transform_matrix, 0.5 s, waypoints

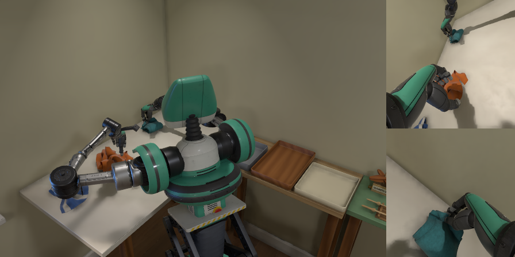R 790 -60 48, 15 8 -98, 85 49 17, 1, tips 17 39 125, 22 55 127, 5 55 126, -13 48 122, -28 49 110. L 446 200 134, 0 0 -100, -91 42 0, 54, tips 15 -12 124, 21 -81 125, 4 -82 125, -13 -82 122, -28 -84 109. Base. Camera -921 565 1072, 75 -42 -51, -49 -87 0
right matrix: -0.498 0.854 0.151 0.790 0.867 0.491 0.085 -0.060 -0.002 0.173 -0.985 0.048; gripper: 0.001; thumb: 0.017 0.039 0.125; index: 0.022 0.055 0.127; middle: 0.005 0.055 0.126; ring: -0.013 0.048 0.122; little: -0.028 0.049 0.110
left matrix: -0.419 -0.908 0.002 0.446 -0.908 0.419 0.003 0.200 -0.003 0.000 -1.000 0.134; gripper: 0.054; thumb: 0.015 -0.012 0.124; index: 0.021 -0.081 0.125; middle: 0.004 -0.082 0.125; ring: -0.013 -0.082 0.122; little: -0.028 -0.084 0.109
base: 0.000 0.000 0.000

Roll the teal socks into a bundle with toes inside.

right matrix: -0.499 0.854 0.150 0.797 0.867 0.492 0.084 -0.057 -0.002 0.172 -0.985 0.036; gripper: 0.000; thumb: 0.021 0.081 0.101; index: 0.019 0.029 0.114; middle: 0.004 0.044 0.120; ring: -0.012 0.048 0.122; little: -0.028 0.050 0.110
left matrix: -0.419 -0.908 0.001 0.446 -0.908 0.419 0.003 0.200 -0.003 0.000 -1.000 0.134; index: 0.021 -0.082 0.125; middle: 0.003 -0.082 0.125; ring: -0.013 -0.082 0.121; little: -0.027 -0.084 0.109
